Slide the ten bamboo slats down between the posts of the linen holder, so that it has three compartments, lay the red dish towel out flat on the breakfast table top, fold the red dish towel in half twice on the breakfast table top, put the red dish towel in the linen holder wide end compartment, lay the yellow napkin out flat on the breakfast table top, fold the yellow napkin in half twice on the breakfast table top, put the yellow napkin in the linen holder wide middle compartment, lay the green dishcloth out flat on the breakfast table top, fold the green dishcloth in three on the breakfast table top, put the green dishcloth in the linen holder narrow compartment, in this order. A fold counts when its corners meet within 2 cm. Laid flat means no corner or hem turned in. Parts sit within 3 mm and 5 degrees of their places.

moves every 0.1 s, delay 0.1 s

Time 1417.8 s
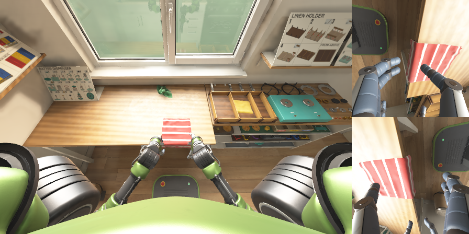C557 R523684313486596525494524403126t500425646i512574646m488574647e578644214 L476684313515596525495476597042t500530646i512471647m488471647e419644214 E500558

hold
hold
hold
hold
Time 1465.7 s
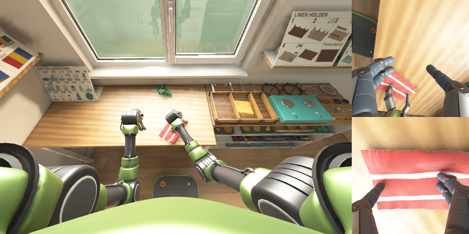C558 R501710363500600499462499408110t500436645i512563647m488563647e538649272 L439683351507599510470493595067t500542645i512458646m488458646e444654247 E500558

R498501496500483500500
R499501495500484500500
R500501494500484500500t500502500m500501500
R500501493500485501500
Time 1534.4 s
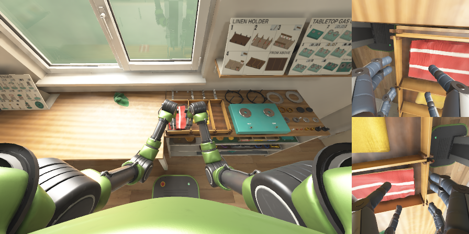C558 R519689358481597487501487401077t500453645i512547647m488547647e549652266 L495689356509598484502516599072t500545645i512456647m488456647e455650271 E500558

R508500466506501499500t500505500i500495500m500495500 L502499467508499502500t500491499i500507499m500507499
R508500462506501499500t500504500i500495500m500495500 L501500464508500502500t500496500i500504500m500504500
R507500462506501499500t500503500 L501500463508500502500i500505500m500505500
R507499464506501499500t500510499i500492499m500493499 L502500465508500501500t500491499i500508499m500508499
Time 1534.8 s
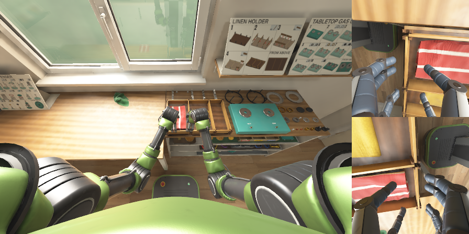C558 R521689349482598493500493400058t500463645i512538647m488537647e551654254 L496689348507599491501509600055t500536645i512463646m488464646e452653261 E500558

R506499470505501499500t500503500i500498500m500498500 L502499471507499501500t500499500i500501500m500501500
R504499477504501500500t500498500 L502500478t500502500
R503499486 L501500486503500500500t500504501
hold
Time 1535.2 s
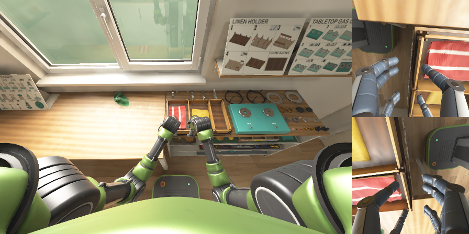C558 R523689340482598499498499400049t500467645i512534647m488534646e555654242 L496689339506600499500501600050t500533645i512467646m488467646e447654251 E500558

hold
R500499498 L500499499500500500500
L500499499
hold
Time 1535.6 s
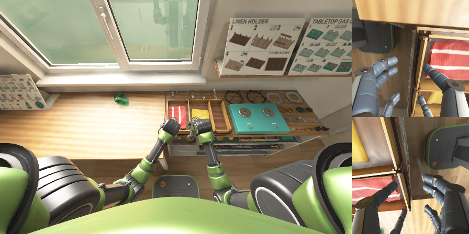C558 R524689338482598500498499400052t500464645i512534647m488534647e555654239 L496689337506600500501500600053t500535646i512466646m488466646e446654250 E500558

R501499502500500499500 L499498499
R502498509 L497495500
R505497519500500498500 L493491501501499499500
R508495529500500497500 L490487503502499499500
R510494537500500497500 L487484503503499499500
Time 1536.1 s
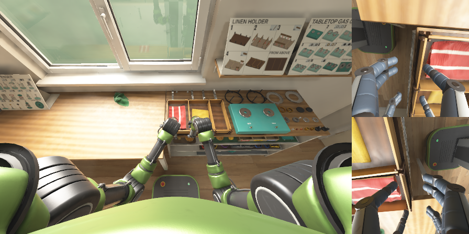C558 R524689340483599500498499400052t500464645i512534647m488534647e555654242 L496688337506600500500500600053t500535646i512466646m488466646e446654250 E500558

R511494541500500496500 L486483503503499499500
R511495544501500496500 L486484504503499498500
R511496545501500496500 L486486504502499498500
R510497546501500497500 L487487505502499498500
